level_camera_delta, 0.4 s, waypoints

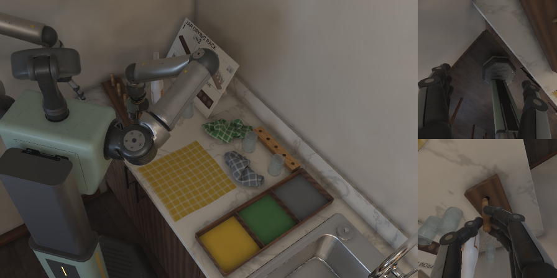R -202 1294 1202, -3 96 27, -99 0 -12, 10, tips 0 -16 144, 23 1 146, 0 11 147, -23 5 146. L -510 1226 1245, 0 100 0, 97 0 -22, 126, tips 0 76 145, 23 -74 147, 0 -74 147, -23 -74 147. Base. Camera 2320, 6 76 64, 100 -8 0

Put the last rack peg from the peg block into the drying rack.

R498504500501500505490t500504499i500500500m500493497r500500500 L500500500500500500500 B500500500
